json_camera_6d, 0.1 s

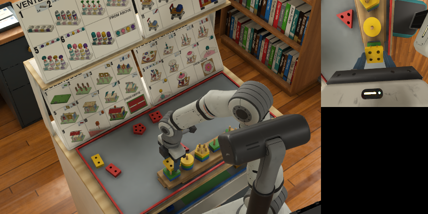R 43 207 1633, 3 67 74, 57 60 -57, 50. Base. Camera 2299, -3 -67 -74
{"arm": {"position": [0.043, 0.207, 1.633], "rotation": [0.822, -0.436, 0.366, 0.569, 0.595, -0.567], "gripper": 0.050}, "base": [0.000, 0.000, 0.000]}

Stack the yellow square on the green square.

{"arm": {"position": [0.042, 0.213, 1.640], "rotation": [0.819, -0.439, 0.369, 0.572, 0.593, -0.566], "gripper": 0.046}, "base": [0.000, 0.000, 0.000]}
